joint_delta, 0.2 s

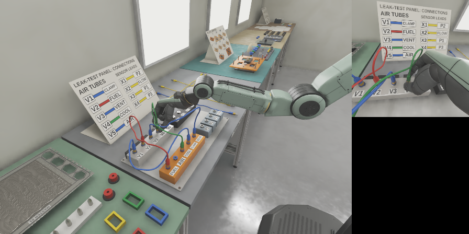R joints -20 33 68 -7 -54 53, 804 280 925, 19 46 -87, 93 -36 1, 11, tips 20 35 149, 21 78 150, 8 52 90, -13 49 79. Torso joints 692. Base. Camera 373 808 1410, 45 -70 -55, -85 -53 -2

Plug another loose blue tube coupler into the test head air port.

R505493535507473490499t500500500i500500500m500500499r500500500 B500500500
